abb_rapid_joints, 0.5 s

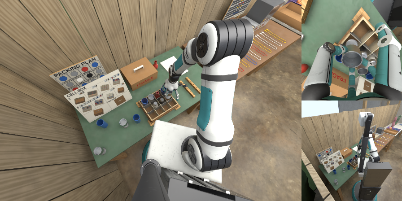R joints -21 37 117 1 25 -104, 485 166 165, 0 0 -100, -56 83 0, 48, tips 0 -32 146, 89 -29 145, 19 27 146, -18 26 146, -89 -29 145. Torso joints 861. Base. Camera 2 203 965, 41 10 -90, 24 -97 0
MoveAbsJ [-21.1,37.2,117.3,0.5,25.3,-103.6], vmax, fine, tool0;
g_MoveTo 48.4;
Set_thumb [0.0,-31.5,146.3];
Set_index [88.9,-29.0,144.9];
Set_middle [18.8,27.0,146.3];
Set_ring [-18.1,26.5,146.3];
Set_little [-89.0,-28.7,144.9];
Set_torso [861.2];
Set_base [0.0,0.0,0.0];

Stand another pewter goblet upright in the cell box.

MoveAbsJ [-20.9,39.0,116.7,0.5,24.2,-103.8], vmax, fine, tool0;
g_MoveTo 33.6;
Set_thumb [0.0,-18.6,140.8];
Set_index [89.7,-29.2,144.7];
Set_middle [11.0,17.7,142.1];
Set_ring [-10.3,17.1,142.1];
Set_little [-89.1,-28.7,144.8];
